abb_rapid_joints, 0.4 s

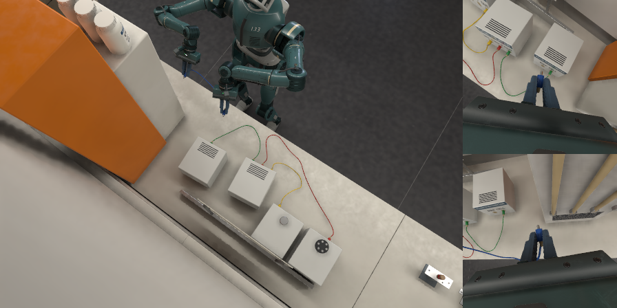R joints 84 37 -61 120 -114 100 61, 471 -103 315, 55 13 -82, 23 -97 0, 13. L joints 124 35 -110 110 -99 87 100, 507 182 316, 50 28 -82, 48 -88 0, 13. Torso joints 503. Base. Camera 929 671 1711, -19 -22 -96, -64 76 -5
T_ROB_R: MoveAbsJ [83.6,36.5,-60.9,120.4,-114.4,99.7,61.3], vmax, fine, tool0;
T_ROB_R: g_MoveTo 12.6;
T_ROB_L: MoveAbsJ [123.8,35.4,-110.2,109.8,-99.1,87.4,99.9], vmax, fine, tool0;
T_ROB_L: g_MoveTo 12.6;
Set_torso [503.1];
Set_base [0.0,0.0,0.0];

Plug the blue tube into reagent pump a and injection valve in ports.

T_ROB_R: MoveAbsJ [83.6,36.6,-60.9,120.4,-114.4,99.6,61.2], vmax, fine, tool0;
T_ROB_R: g_MoveTo 0.0;
T_ROB_L: MoveAbsJ [123.8,35.3,-110.2,109.8,-99.1,87.4,99.9], vmax, fine, tool0;
T_ROB_L: g_MoveTo 0.0;
Set_base [8.9,69.6,1.1];
